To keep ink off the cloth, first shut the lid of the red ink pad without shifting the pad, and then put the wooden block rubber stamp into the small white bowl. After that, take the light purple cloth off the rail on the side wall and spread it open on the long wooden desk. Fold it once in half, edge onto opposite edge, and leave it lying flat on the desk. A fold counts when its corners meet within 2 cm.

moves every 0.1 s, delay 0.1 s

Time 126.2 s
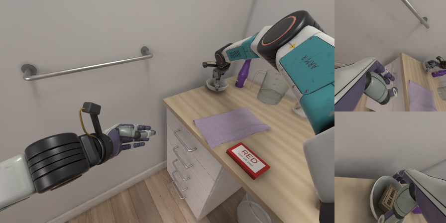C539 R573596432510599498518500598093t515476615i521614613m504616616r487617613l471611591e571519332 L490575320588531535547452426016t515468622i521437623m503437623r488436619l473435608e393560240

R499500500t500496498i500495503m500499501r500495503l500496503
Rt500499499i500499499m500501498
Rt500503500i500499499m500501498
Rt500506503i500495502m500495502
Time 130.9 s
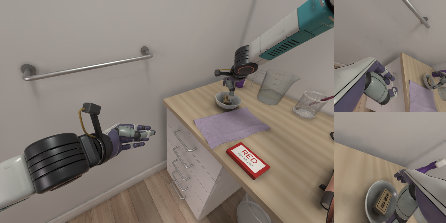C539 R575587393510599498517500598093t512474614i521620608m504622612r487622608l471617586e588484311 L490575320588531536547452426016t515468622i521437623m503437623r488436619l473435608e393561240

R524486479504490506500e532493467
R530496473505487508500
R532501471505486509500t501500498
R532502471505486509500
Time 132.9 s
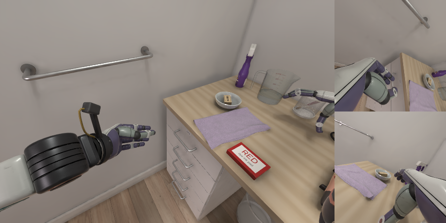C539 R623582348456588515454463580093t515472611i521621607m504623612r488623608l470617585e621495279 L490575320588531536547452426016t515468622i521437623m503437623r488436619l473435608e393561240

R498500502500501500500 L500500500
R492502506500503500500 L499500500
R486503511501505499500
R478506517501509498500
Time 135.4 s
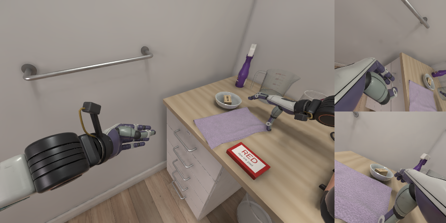C539 R601596366467590529476463590093t515472611i521621607m504623612r488623608l470617585e624503278 L490575320588531535547452426016t515468622i521437623m503437623r488436619l473435608e393561240

hold
hold
R500499499
hold
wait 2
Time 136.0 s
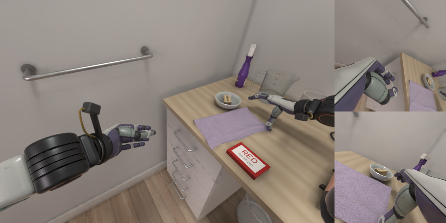C539 R601596366467590529476463590093t515472611i521621607m504623612r488623608l470617585e624503278 L490575320588531536547452426016t515468622i521437623m503437623r488436619l473435608e393561240

R500500500
hold
R500501500
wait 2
R502500501
R504500503t499500501
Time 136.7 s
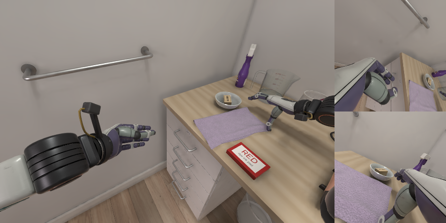C539 R601597366467590529476463590093t515472611i521621607m504623612r488623608l470617585e624503278 L490575320588531536547452426016t515468622i521437623m503437623r488436619l473435608e393561240

R505501503
R504501502
R504501503
R503501504
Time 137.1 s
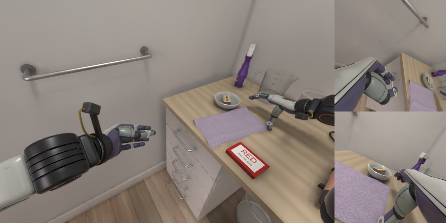C539 R602597367467590529476463590093t516471611i521621607m504623612r488623608l470617585e624503280 L490575320588531536547452426016t515468622i521437623m503437623r488436619l473435608e393561240

hold
R500501501t497502501
hold
hold
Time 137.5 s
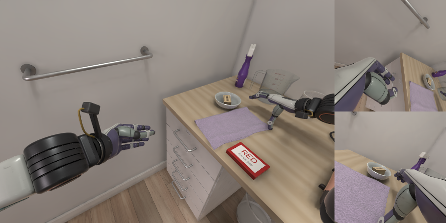C539 R603597368467590528476463590093t516470610i521621607m504623612r488623608l470617585e624504280 L490575320588531536547452426016t515468622i521437623m503437623r488436619l473435608e393561240

R501496499t497503501
R502491499t497503502
R502488498t499502501
R503487496t501500500
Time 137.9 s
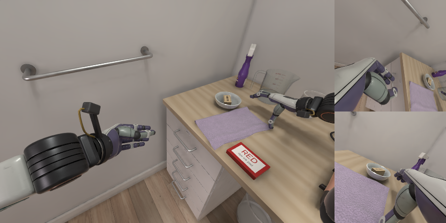C539 R603595368467590528476463590093t513473611i521621607m504623612r488623608l470617585e624502280 L490575320588531536547452426016t515468622i521437623m503437623r488436619l473435608e393561240

R504488495t502499499
R505490495
R503494496
hold
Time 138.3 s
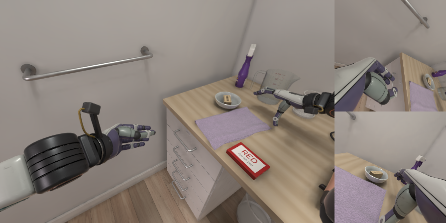C539 R605590366467590529476463590093t514472611i521621607m504623612r488623608l470617585e623498277 L490575320588531536547452426016t515468622i521437623m503437623r488436619l473435608e393561240

hold
hold
R507497496500498500500
R516493491500495501500
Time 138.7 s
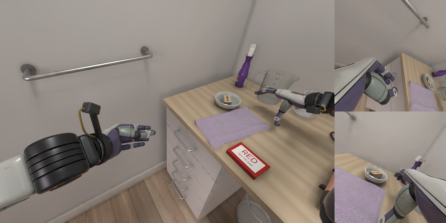C539 R606589365467590529476462589093t515472611i521621607m504623612r488623608l470617585e623497277 L490575320588531536547452426016t515468622i521437623m503437623r488436619l473435608e393561240

R525488484500491502500
R532485479499488502500
R536484476499487502500
R534485477499487503500
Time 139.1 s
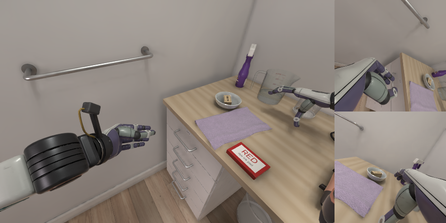C539 R618584358461589523464462585093t515472611i521621607m504623612r488623608l470617585e621494279 L490575320588531536547452426016t515468622i521437623m503437623r488436619l473435608e393561240

R527489482499490502500
R518492488499494501500
R508496494499497501500
R503499498
